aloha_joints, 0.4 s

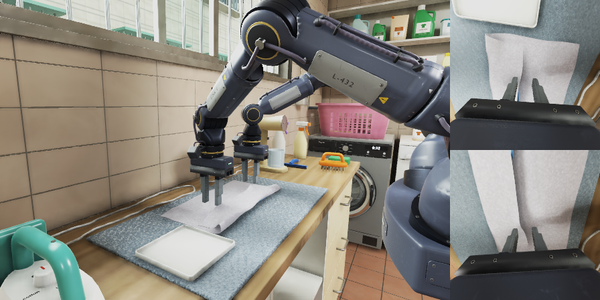R joints 5 60 23 72 -46 62 -57, 584 -132 46, 0 0 -100, 100 0 0, 30. L joints 0 60 17 71 -41 60 -57, 584 108 46, 0 -1 -100, 100 0 0, 30. Torso joints 525. Base. Camera 187 697 305, 51 -84 -17, -86 -52 1
[-0.001, 1.054, 0.300, 1.242, -0.709, 1.050, -0.988, 0.28, 0.091, 1.048, 0.393, 1.257, -0.802, 1.084, -0.987, 0.27, 0.525, 0.000, 0.000, 0.000]

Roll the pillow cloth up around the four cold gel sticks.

[-0.018, 1.172, 0.308, 0.987, -0.690, 1.161, -1.083, 0.51, 0.059, 1.156, 0.393, 1.023, -0.787, 1.171, -1.069, 0.51, 0.525, 0.000, 0.000, 0.000]
